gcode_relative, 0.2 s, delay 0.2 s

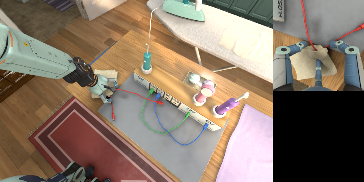R 553 27 40, 26 -17 -95, -87 37 -31, 71, tips 0 -44 146, 37 22 147, -38 22 146. Base. Camera 364 -270 661, 37 25 -89, 51 -86 -3

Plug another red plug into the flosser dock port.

G91 G1 X-0.2 Y0.3 Z-2.0 A0.0 B0.0 C0.0 S71.9
